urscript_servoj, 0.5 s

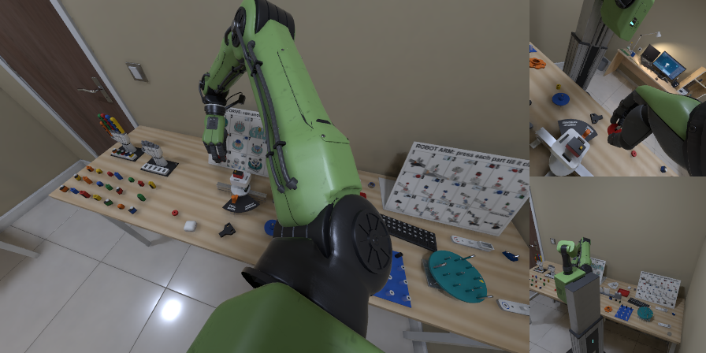R joints -54 140 72 82 36, 455 -368 263, -4 5 -100, -45 89 6, 18, tips 15 26 125, 24 58 125, 7 60 126, -10 43 56. Torso joints 741. Base. Head -58 50. Camera 91 -66 692, 34 -54 -77, -85 -53 0
servoj([-0.9497, 2.4400, 1.2509, 1.4286, 0.6306])
rq_move(208)
set_thumb([0.015, 0.026, 0.125])
set_index([0.024, 0.058, 0.125])
set_middle([0.007, 0.060, 0.126])
set_ring([-0.010, 0.043, 0.056])
set_torso([0.741])
set_base([0.000, 0.000, 0.0000])
set_head([-1.0108, 0.8729])

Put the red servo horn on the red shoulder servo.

servoj([-1.0014, 2.3778, 1.2517, 1.3414, 0.6321])
rq_move(248)
set_thumb([0.016, 0.041, 0.121])
set_index([0.023, 0.053, 0.124])
set_middle([0.006, 0.051, 0.122])
set_base([0.000, 0.000, 0.0006])
